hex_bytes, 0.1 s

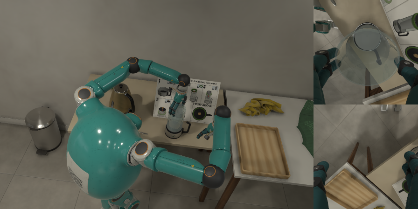R 360 1134 825, 0 100 0, -71 0 71, 126, tips 0 -75 146, 12 74 147, -12 74 147. L 219 1239 1152, -2 100 -1, 64 2 77, 94, tips 0 59 146, 12 -53 146, -12 -52 147. Base. Camera 1469, 5 72 69, 100 -7 0

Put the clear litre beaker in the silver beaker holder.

8008008008008008000008008008008008008008008008008037FC8078008008005F3800800800800800800800800800800800800
